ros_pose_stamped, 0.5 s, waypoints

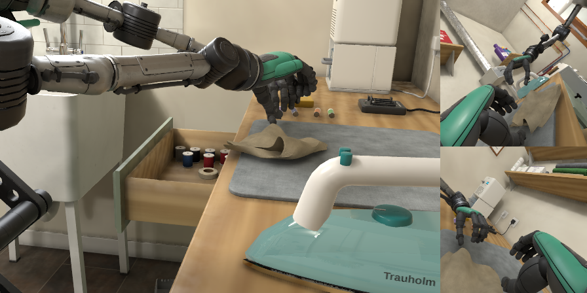R 604 148 286, 38 51 -77, 46 62 63, 42, tips 15 18 124, 21 75 126, 4 75 126, -12 76 121, -27 77 109. L 583 307 222, 22 -72 -66, -18 64 -75, 41, tips 15 -19 124, 21 -75 125, 4 -75 125, -12 -76 122, -27 -78 109. Camera 607 -719 471, -13 94 -31, 99 15 3
right_pose: {position: {x: 0.6037, y: 0.1481, z: 0.2856}, orientation: {x: 0.296, y: 0.894, z: 0.320, w: 0.104}}
right_gripper: {position: 0.0418}
right_thumb: {thumb_x: 0.0148, thumb_y: 0.0183, thumb_z: 0.1245}
right_index: {index_x: 0.0208, index_y: 0.0753, index_z: 0.1255}
right_middle: {middle_x: 0.0036, middle_y: 0.0750, middle_z: 0.1255}
right_ring: {ring_x: -0.0123, ring_y: 0.0756, ring_z: 0.1213}
right_little: {little_x: -0.0275, little_y: 0.0773, little_z: 0.1094}
left_pose: {position: {x: 0.5832, y: 0.3068, z: 0.2224}, orientation: {x: -0.128, y: 0.902, z: -0.407, w: 0.063}}
left_gripper: {position: 0.0410}
left_thumb: {thumb_x: 0.0152, thumb_y: -0.0189, thumb_z: 0.1241}
left_index: {index_x: 0.0206, index_y: -0.0748, index_z: 0.1250}
left_middle: {middle_x: 0.0040, middle_y: -0.0752, middle_z: 0.1254}
left_ring: {ring_x: -0.0122, ring_y: -0.0763, ring_z: 0.1220}
left_little: {little_x: -0.0270, little_y: -0.0783, little_z: 0.1094}

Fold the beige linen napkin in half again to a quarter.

right_pose: {position: {x: 0.6040, y: 0.1480, z: 0.2854}, orientation: {x: 0.296, y: 0.894, z: 0.321, w: 0.104}}
right_thumb: {thumb_x: 0.0149, thumb_y: 0.0177, thumb_z: 0.1244}
right_ring: {ring_x: -0.0123, ring_y: 0.0752, ring_z: 0.1213}
right_little: {little_x: -0.0274, little_y: 0.0774, little_z: 0.1093}
left_pose: {position: {x: 0.5966, y: 0.2706, z: 0.2168}, orientation: {x: -0.116, y: 0.915, z: -0.383, w: 0.052}}
left_gripper: {position: 0.0407}
left_thumb: {thumb_x: 0.0153, thumb_y: -0.0188, thumb_z: 0.1241}
left_middle: {middle_x: 0.0039, middle_y: -0.0744, middle_z: 0.1254}
left_ring: {ring_x: -0.0122, ring_y: -0.0761, ring_z: 0.1220}
left_little: {little_x: -0.0270, little_y: -0.0782, little_z: 0.1094}
